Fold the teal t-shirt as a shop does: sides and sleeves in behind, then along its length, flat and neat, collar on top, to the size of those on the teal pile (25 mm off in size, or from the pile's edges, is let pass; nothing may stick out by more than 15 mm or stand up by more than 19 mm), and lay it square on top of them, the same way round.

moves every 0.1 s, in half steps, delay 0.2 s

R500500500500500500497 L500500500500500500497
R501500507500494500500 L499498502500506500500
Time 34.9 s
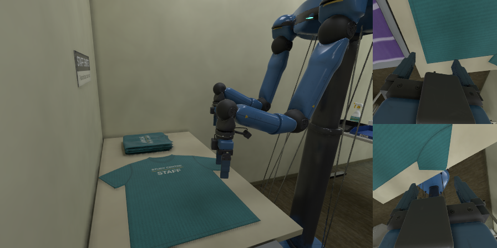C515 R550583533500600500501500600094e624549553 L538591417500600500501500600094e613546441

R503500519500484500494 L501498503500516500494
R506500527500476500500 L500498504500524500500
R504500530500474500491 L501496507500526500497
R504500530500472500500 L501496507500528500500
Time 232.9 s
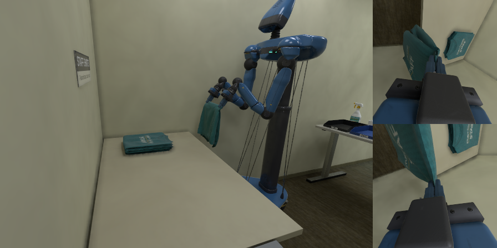C515 R550569672445582481423442474006e639574698 L568568617445582482423442473007e655572603

R502538501e500540500 L502538501e500540500
R500538500e498540499 L501538498e500540500
R500540500e500540500 L501540498e500540500
R500538500e498540499 L500538500e499540502
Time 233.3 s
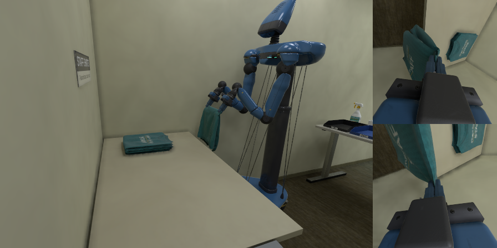C515 R550578672445582481423442474006e639583698 L568578617445582482423442473007e655581603

R502538501e500540500 L500538500e499540502
R502538501e500540500 L500538500e500540500
R500540500e500540500 L502540501e500540500
R500538500e498540499 L502538501e500540500
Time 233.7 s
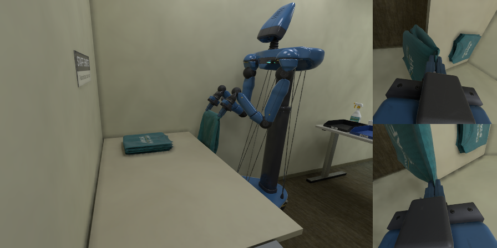C515 R550587672445582481423442474006e639592698 L568587617446582482423442473007e655590603

R500538500e500540500 L501538498e500540500
R500536500e498540499 L500536500e497540501
R500538500e498540499 L500538500e499540502
R500540500e500540500 L500540500e500540500
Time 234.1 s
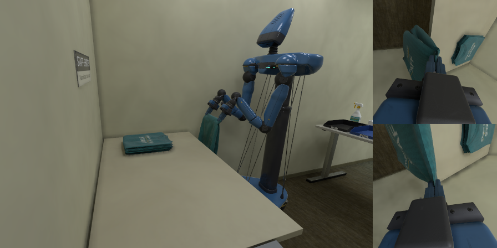C515 R550596672445582481423442474006e639601698 L568596617446582482423442473007e655599603

R502540501e502540501 L501540498e500540500
R502534501e496540498 L503534499e497540501
R500526500e488540497 L502526501e491538505
R500518500e490528498 L500518500e492526503
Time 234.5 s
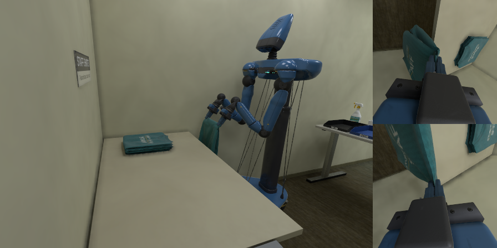C515 R550605672445582481423442474006e639610698 L568605617446582482423443474007e655608603

R500508500e498512499 L500508500e497512501
hold
hold
hold
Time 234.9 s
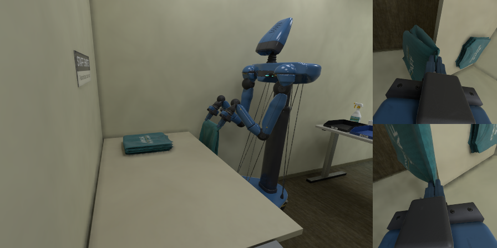C515 R550608672445582481423442474006e637616698 L568608617446582482423442474007e654614603

hold
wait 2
L500500500
R499504502501500498500 L500504500
R499512502502500496500 L500512500502500496500
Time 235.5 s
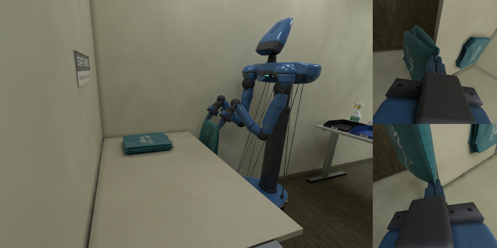C515 R550608672445582481423442474006e637616698 L568608617446582482423443473007e654614603

R497520503502500496500 L499520502502500494500
R494522504502498494500 L497522503502498494500
R495522502502498494500 L497522501502498494500
R495524502502500494500 L496522500502498494500
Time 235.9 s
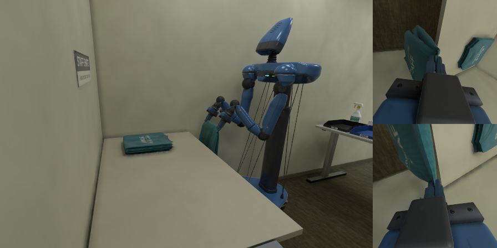C515 R549611672448583482421445473006e637616698 L568611617448584482421445473007e654614603

R495524502502500494500 L496524500502498494500
R493524501503498493500 L496524500502498494500
R491526500503498493500 L496526500503498493500
R491526500503498493500 L496528498503500493500
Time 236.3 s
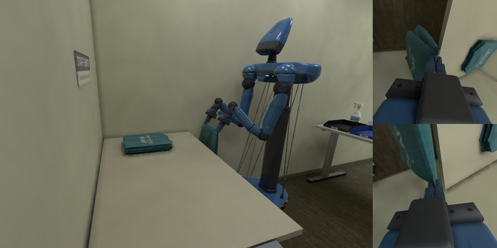C515 R548617672452586483419449472006e637616698 L567616618452586483419449471007e654614603

R492528499503500493500 L496530498503500493500
R492530499504500491500 L494532498504498491500
R492530499504500491500 L491532496504498491500
R490530498504500491500 L491534496502500490500
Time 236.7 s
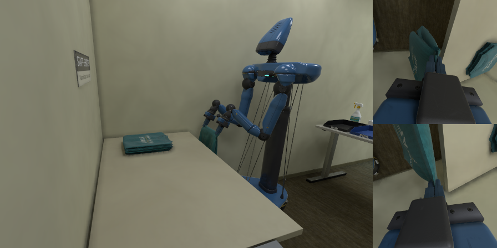C515 R546623672458589485416455471006e635616697 L566623617457589485416455470007e654614602

R489530495504500491500 L489532495502500490500
R487530494504500491500 L486528496504500491500
R487524494504500491500 L485522494504500491500
R485514494504500491500 L483514493504500491500
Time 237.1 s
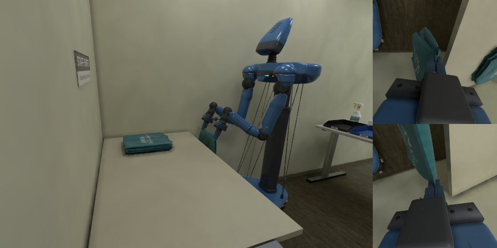C515 R543630671464593487413462469006e632615696 L563631617464592487413462469007e652614602

R481510494504500491500 L479508493504500491500
R475508491503500493500 L475508491504500491500
R472506490503498493500 L472506490503500493500
R468504488501498492500 L469504486503498493500
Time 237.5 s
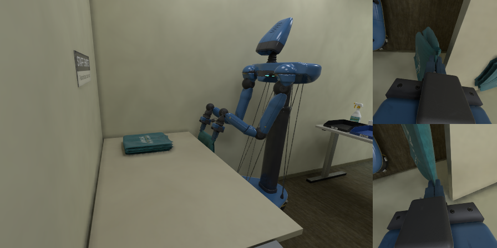C515 R539634670471595490410469468006e626614695 L559634615471595490410469468007e647612602

R466504487501500492500 L466502487503498493500
R466504487503500493500 L466502487501500492500
R468502488503500493500 L469502486501500492500
R469500486503500493500 L469500486503500493500
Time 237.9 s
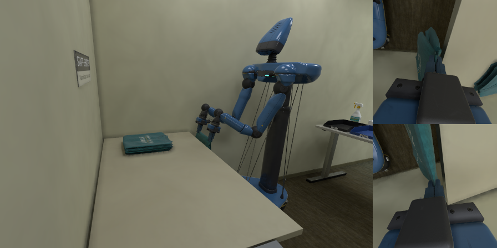C515 R532635667477597491409475468006e617611692 L551635612477597492409475467007e639610602

R469498486503500493500 L469498486503500493500
R470498489503500493500 L471498487503500493500
R469498491502500494500 L470498489502500494500
R467496490502500494500 L469498491502500494500
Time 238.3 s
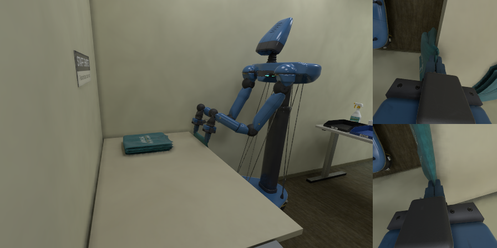C515 R525636664483598494407482467006e608607689 L544635609482598494408481467007e630606602

R469498491502500494500 L470498489502500494500
R469500491502500494500 L471496487502500494500
R470498489502500496500 L471496487502500494500
R472498490502500496500 L472496490502498496500
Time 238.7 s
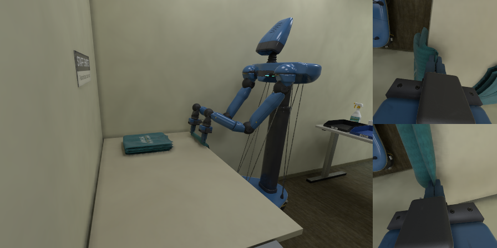C515 R518635662488599496407487467006e599603686 L538635607487599496407486467007e622601601

R472496490502500496500 L472496490502498496500
R474494491 L472498490
R475494491501500498500 L472496490501500498500
R477496492 L476494490
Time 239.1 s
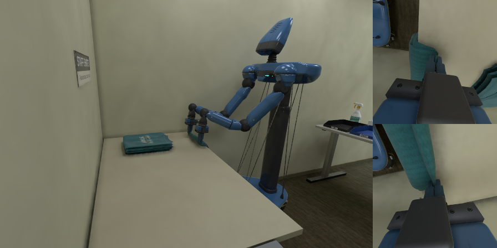C515 R512635660491600497406491467006e592597684 L531634605491600497406491466007e615596600

R475494491501500498500 L476492490501500498500
R475492491501500498500 L477494492
R477492492501500498500 L477494492501500498500
R477492492501500498500 L480494491
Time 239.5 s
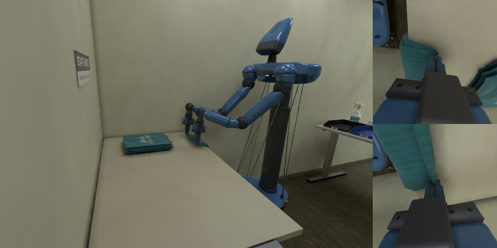C515 R506634658493600498406493467006e586592682 L526633603493600498406493466007e609591599

R482494492 L481494494501500498500
R483494495501500498500 L481492494501500498500
R486494496 L485492494
hold
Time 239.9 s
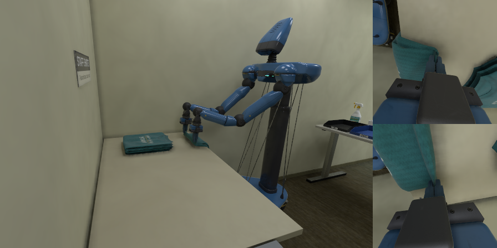C515 R502632656494600498406494467006e581587680 L521632601494600498406494466007e604586599

hold
hold
hold
hold
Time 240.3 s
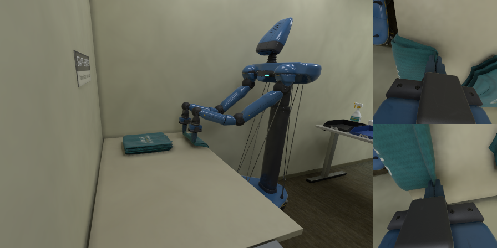C515 R500632656495600498406495467006e579585680 L520632601495600499406494466007e602584598

hold
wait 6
B501500500
B506500500
B512501500
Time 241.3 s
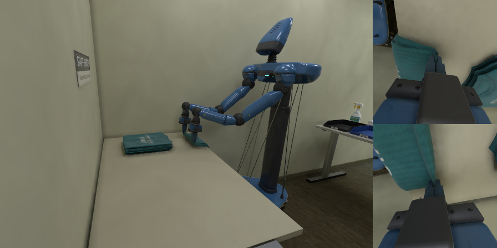C515 R500632656495600498406495467006e579585680 L520632601495600499406494466007e602584598

B518502500
B522502501
B525502501
B527503500
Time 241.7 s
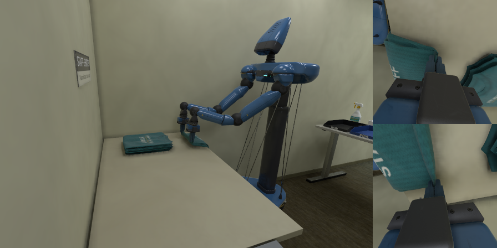C515 R495632654495600498406494467006e575585678 L514631599494600498406494466007e598584597

B527503500
B526502500
R500500500 B523502500
B519502500
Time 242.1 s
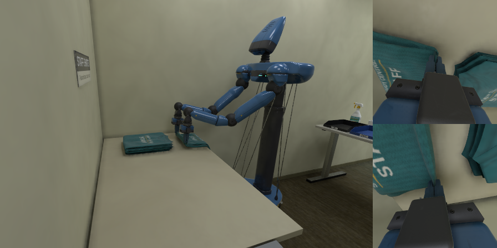C515 R483632649495600498406495466006e563585674 L503632594494600499406494466007e587584592

B514501501
B508501501
hold
hold
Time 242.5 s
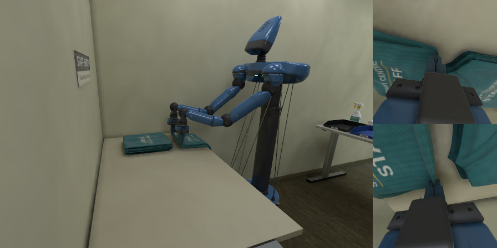C515 R475632646495600498406495466006e555585671 L495632592495600499406495466007e578584590

hold
hold
hold
hold
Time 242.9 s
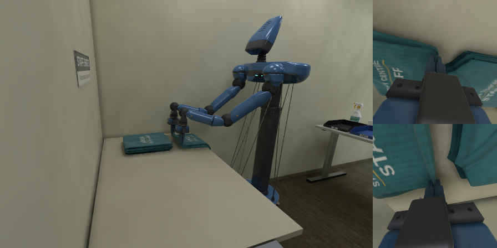C515 R476632646495600498406494466006e555585671 L496631592494600498406494466007e578584589

hold
hold
hold
hold
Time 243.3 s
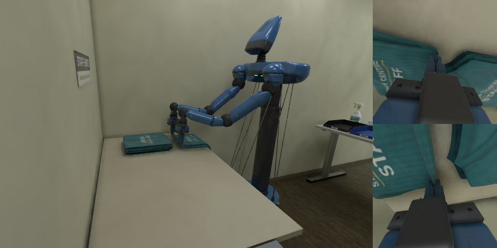C515 R476632646495600498406495466006e554585671 L496632591494600499406494466007e578584589

R500500500
hold
L500498500
R502492501e500494500 L500492500e500494500
R500484500e500484500 L502484501e500486500
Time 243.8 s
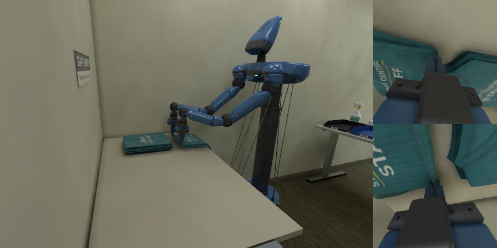C515 R476632646495600498406495466006e555585671 L496632591494600499406494466007e578584589

R500476500e500474500 L502476501e500476500
R502468501e500466500 L500468500e500466500
R502458501e500462500 L501460498e500460500
R500452500e498458499 L501452498e500460500
